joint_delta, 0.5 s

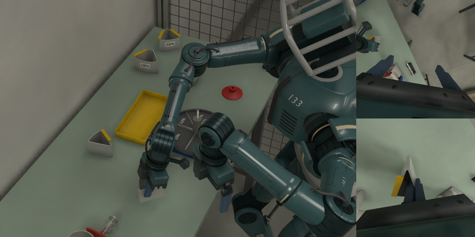R joints 94 -3 -107 66 88 -68 59, 541 81 81, 25 5 -97, -21 98 0, 3. L joints 130 59 -100 101 -64 109 -116, 401 299 346, 0 -1 -100, -33 94 -1, 110. Torso joints 412. Base. Camera 610 1084 1390, -11 -70 -71, -99 15 1

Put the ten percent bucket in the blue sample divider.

R574670557719572489161498 L501500500500500501500500 B500500500
